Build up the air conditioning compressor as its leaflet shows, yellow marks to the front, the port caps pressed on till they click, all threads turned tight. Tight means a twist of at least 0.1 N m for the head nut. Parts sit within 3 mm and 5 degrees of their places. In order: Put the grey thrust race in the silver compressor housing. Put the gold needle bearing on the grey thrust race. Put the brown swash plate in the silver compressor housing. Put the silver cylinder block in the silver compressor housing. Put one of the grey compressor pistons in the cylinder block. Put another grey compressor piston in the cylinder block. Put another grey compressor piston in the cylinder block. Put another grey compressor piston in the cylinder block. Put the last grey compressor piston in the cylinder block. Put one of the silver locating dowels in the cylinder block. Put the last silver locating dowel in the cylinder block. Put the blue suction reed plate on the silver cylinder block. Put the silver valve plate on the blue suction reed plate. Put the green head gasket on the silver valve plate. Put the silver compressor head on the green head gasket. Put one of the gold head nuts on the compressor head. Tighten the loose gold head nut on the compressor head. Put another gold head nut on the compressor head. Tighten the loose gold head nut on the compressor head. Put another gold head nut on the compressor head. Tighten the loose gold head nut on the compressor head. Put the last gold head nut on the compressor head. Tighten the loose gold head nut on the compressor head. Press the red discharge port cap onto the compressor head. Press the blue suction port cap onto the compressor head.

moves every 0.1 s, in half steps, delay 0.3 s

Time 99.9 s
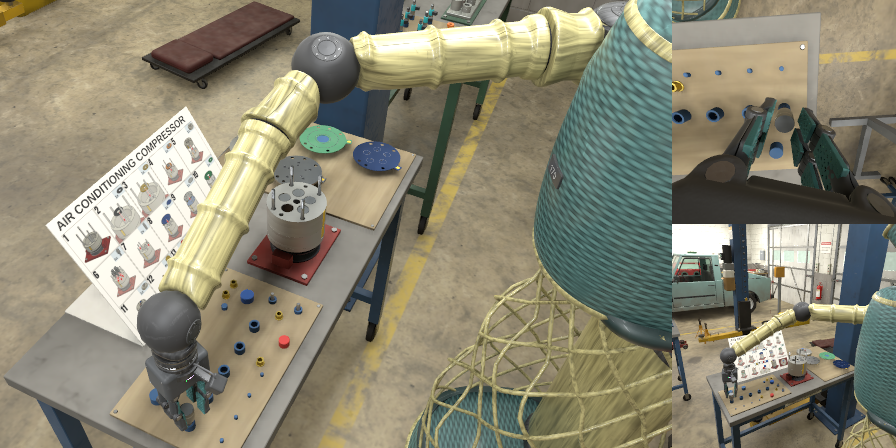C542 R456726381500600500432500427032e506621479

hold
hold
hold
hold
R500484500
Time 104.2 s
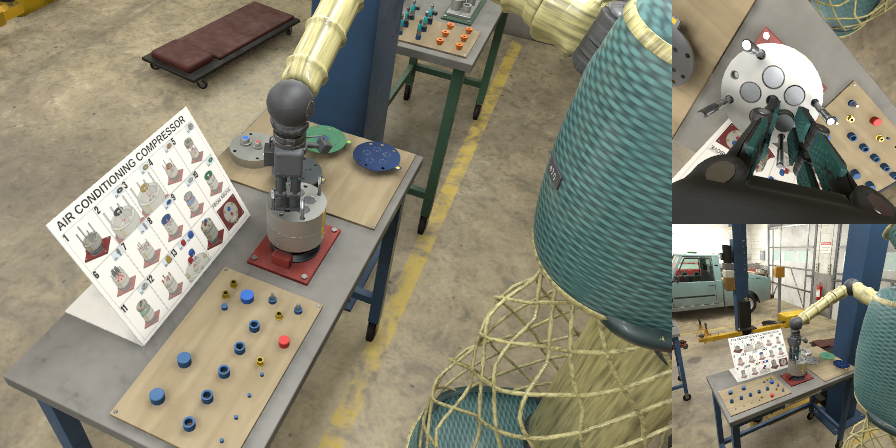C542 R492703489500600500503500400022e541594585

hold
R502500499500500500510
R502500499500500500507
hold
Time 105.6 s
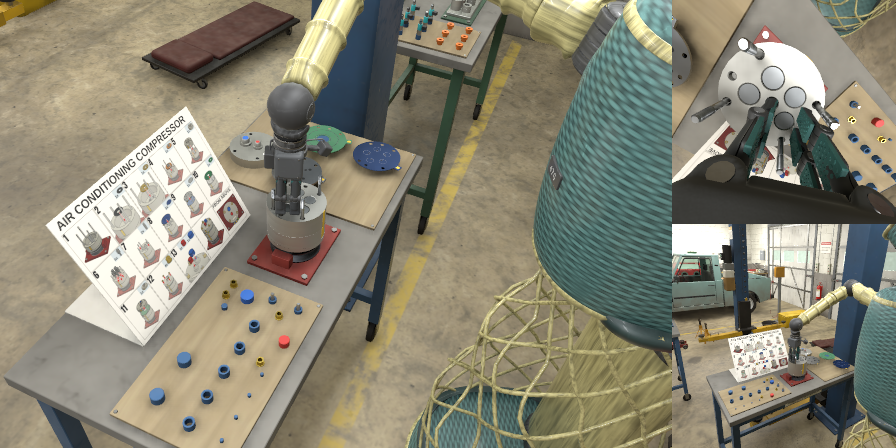C542 R492703489500600500503500400029e541594585

R499438467499564498500
R500456452500580500500e480478472
R499488444499586498500
R498516440499588498500
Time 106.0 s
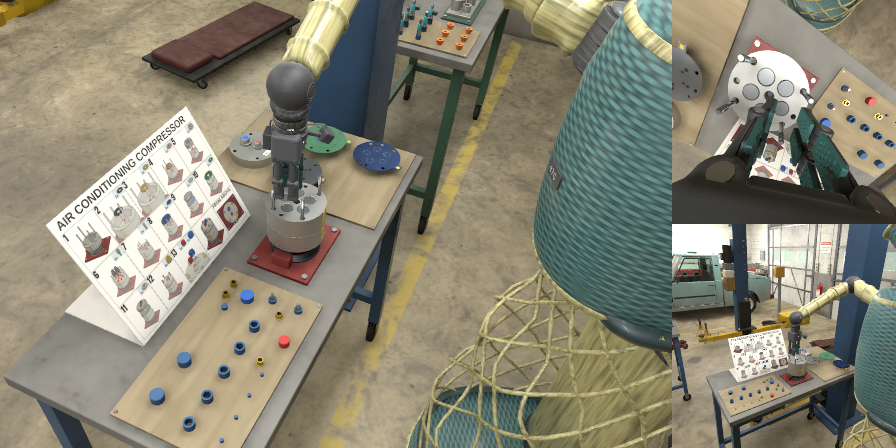C542 R491691487500600500479500402029e543589586

R499534444500588500500
R499542449498590501500e461522455
R500546452498590501500e464530460
R501550456498588501500
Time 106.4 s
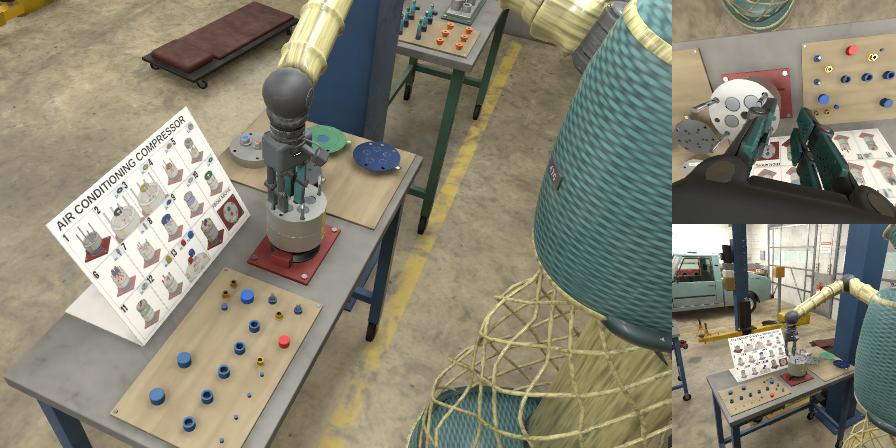C542 R491690474500600501424501436029e536586577

R500554461498588501500
R499554465498588501500
R499556467498588501500
R500558471498588501500e477542469
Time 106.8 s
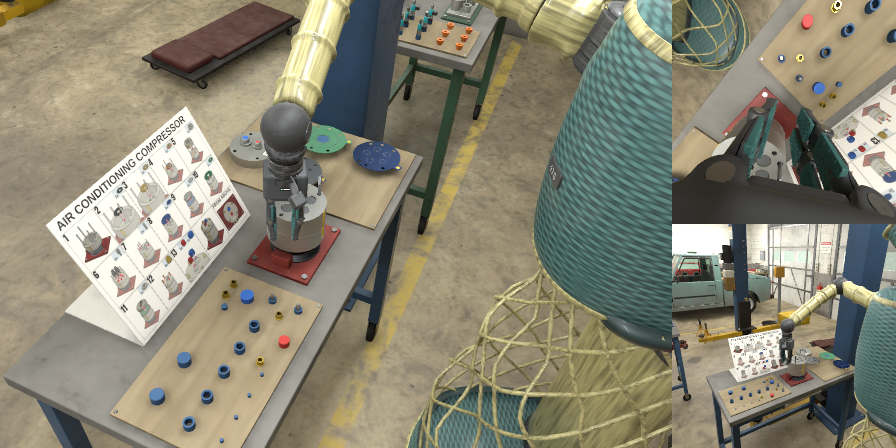C542 R491701464500600501400500499029e527591567

R501560473500588500500e481548476
R500558477498586501500
R500552484498576501500
R502542491500560500500
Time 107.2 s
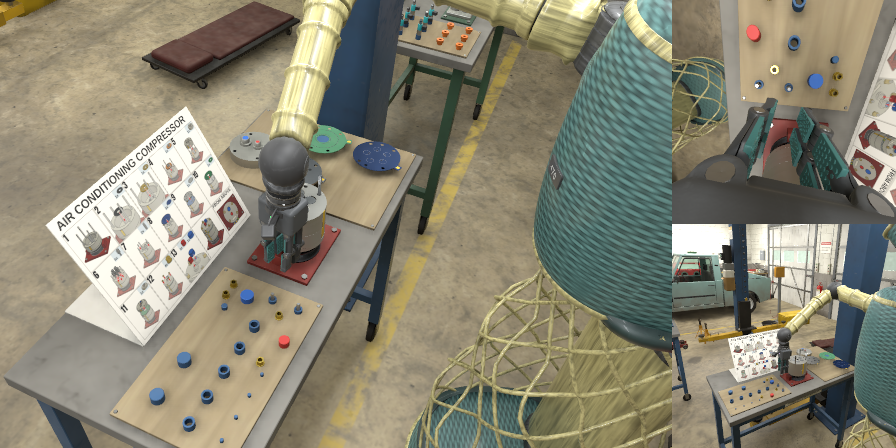C542 R491716457500600501427500568029e520601558

R503530495500542500500
R499516498498526501500
R500508500
R500502500500502500500
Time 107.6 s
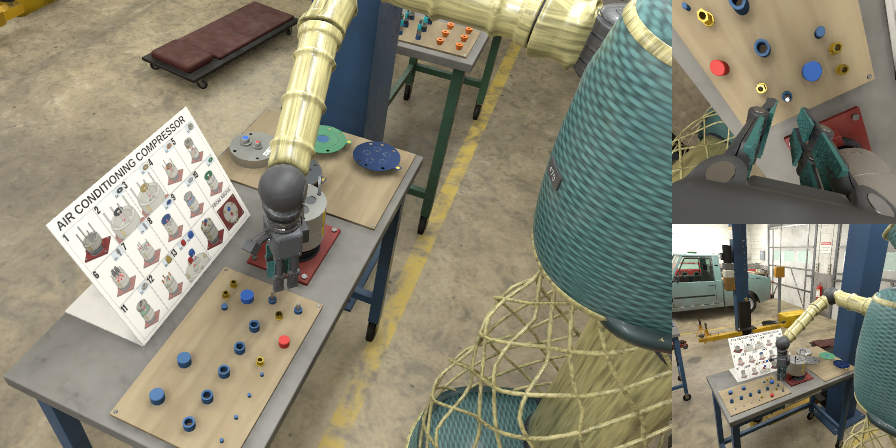C542 R491725454500600501466499594029e518608554

hold
hold
R501508498500500500491
R501518498
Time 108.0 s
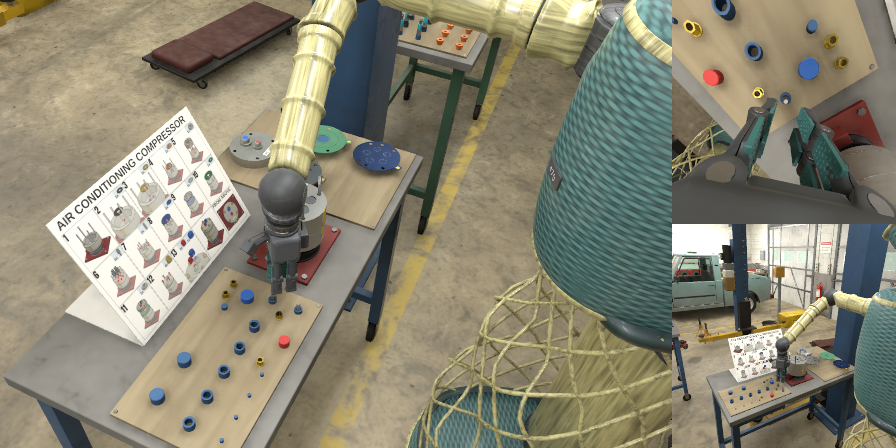C542 R491726454500600500471500596029e518609555

R501530498
R501534498
R501528498
R500518500
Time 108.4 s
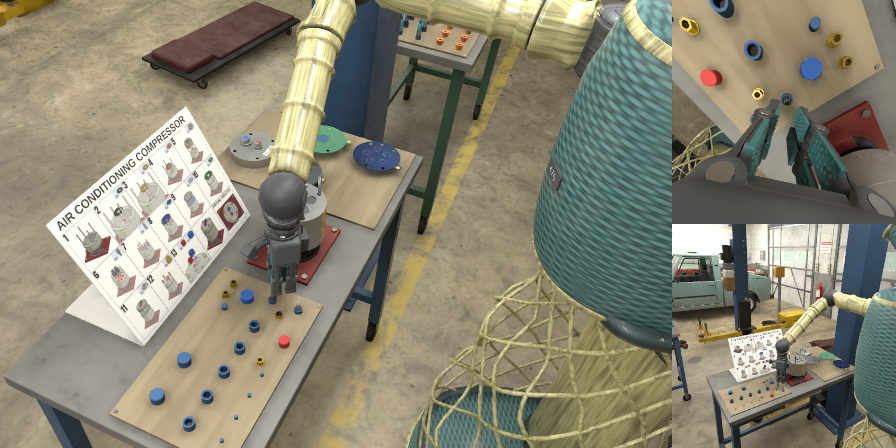C542 R491729454500600500471500596020e518610554

R500508500
hold
hold
R502500499500500500480
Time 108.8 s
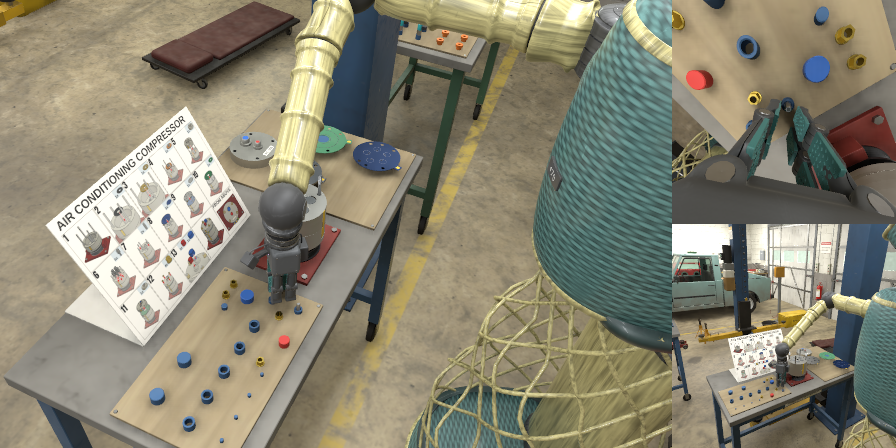C542 R491735454500600500471500596020e517614552

hold
R500500500
hold
hold
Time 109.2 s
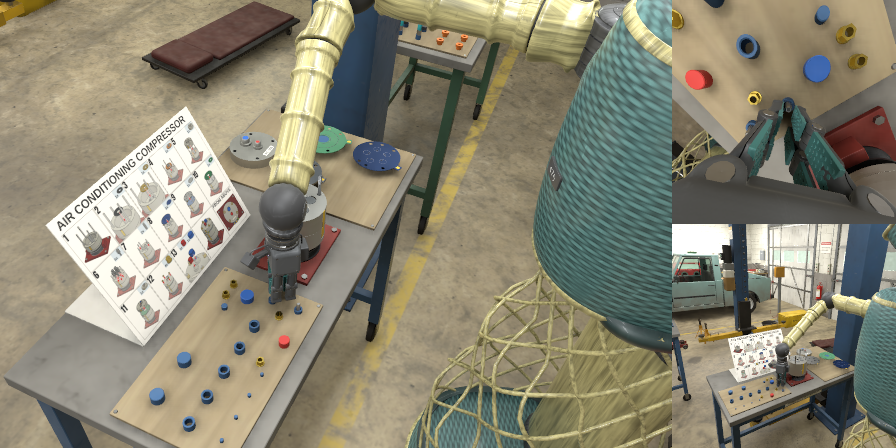C542 R491735454500600500471500596007e517614552

hold
R499484498
R500464500500504500500e505484511
R501442504500522500500
R501430510500544500500
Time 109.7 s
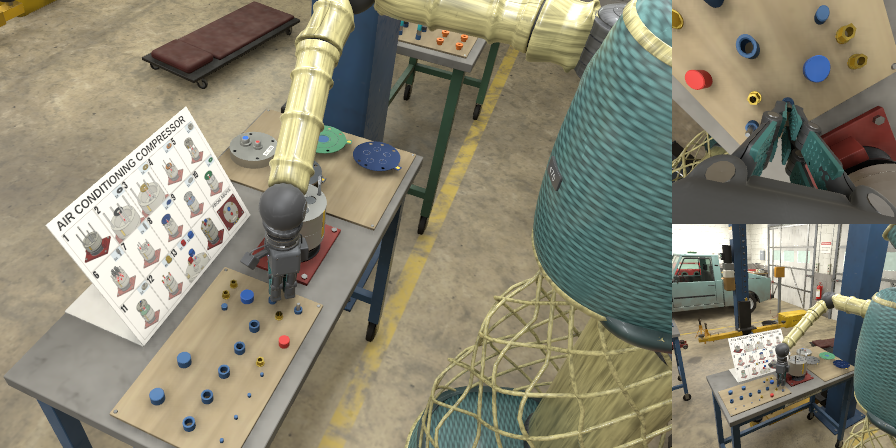C542 R491735454500600500471500596007e517614552

R498422517500564500500
R497422526499580498500
R495424536499588498500e530468548
R496430547499590498500
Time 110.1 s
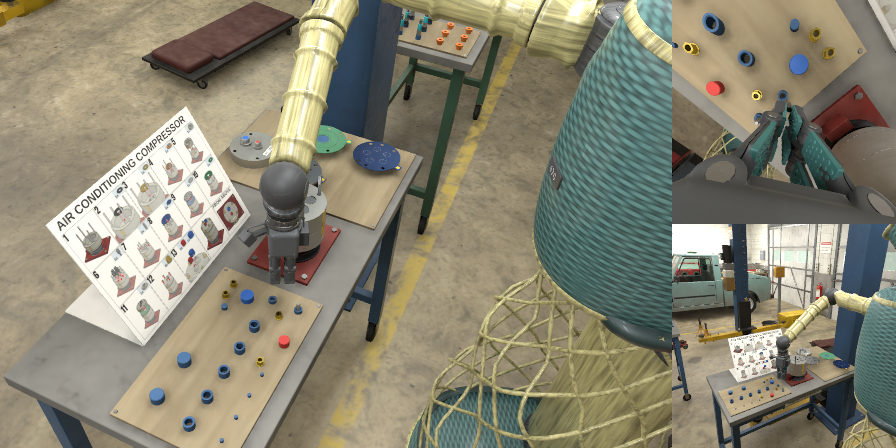C542 R491719456499600500502500600007e520605558

R496436555499588498500
R496446561499586498500
R497462559501576498500
R502480551501562498500e531494539
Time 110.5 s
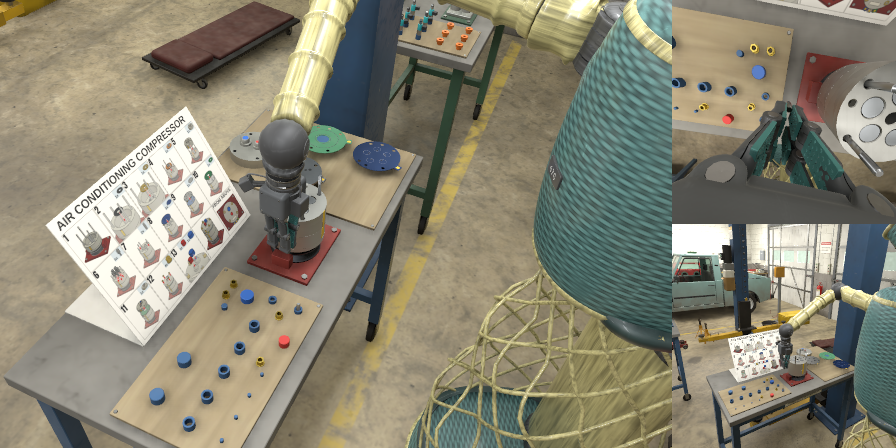C542 R490705464499600500558501582007e526600567

R502494537500542500500
R504502522500524500500
R503504510502512499500
hold
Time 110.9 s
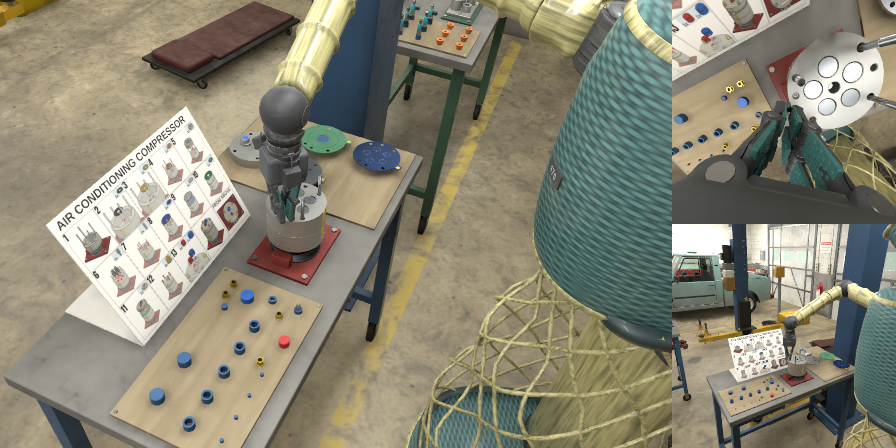C542 R490698476500600500591500541007e534595578

hold
hold
R500504500
R498510501
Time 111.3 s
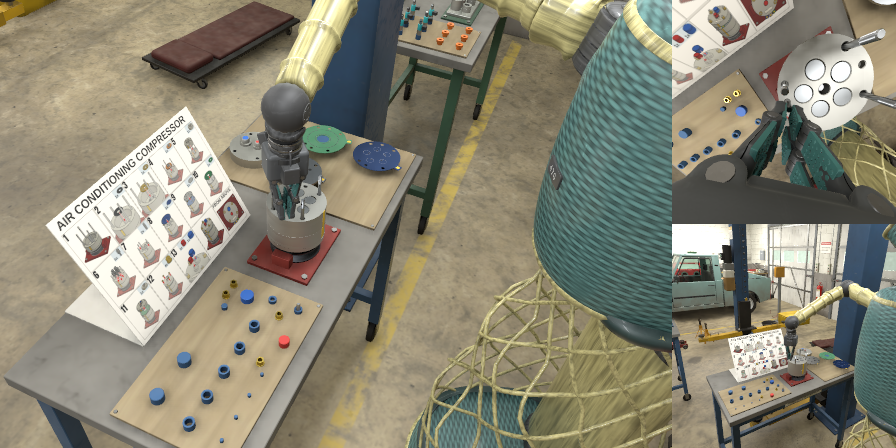C542 R490698478500600500594500533007e536596580

R499514498
R499514498
R499512498
R500510500
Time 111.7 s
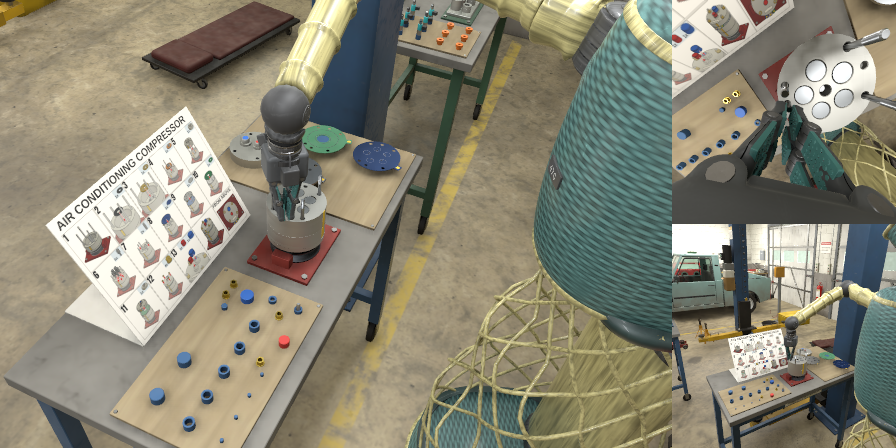C542 R490700479500600500594500533007e536596580

hold
R500502500
hold
hold
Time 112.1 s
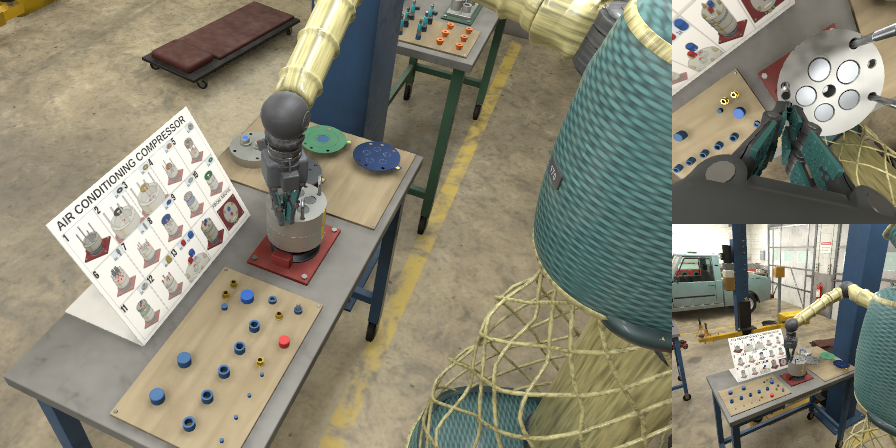C542 R490702478500600500594500534007e535597579

R500500500500500500510
hold
hold
hold
hold
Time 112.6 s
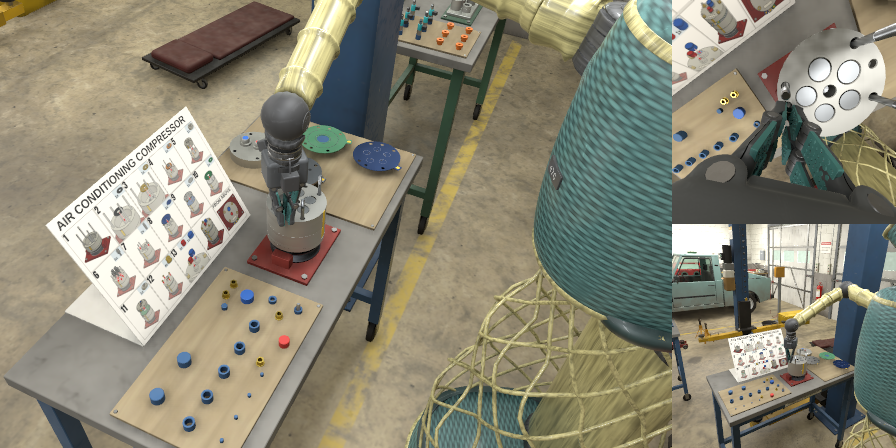C542 R490703478500600500594500534010e535598579

hold
R499484498500500500503
R503470495500498500500
R513466478500490500500
R523476456500476500500
R531500438500454500500e472504464
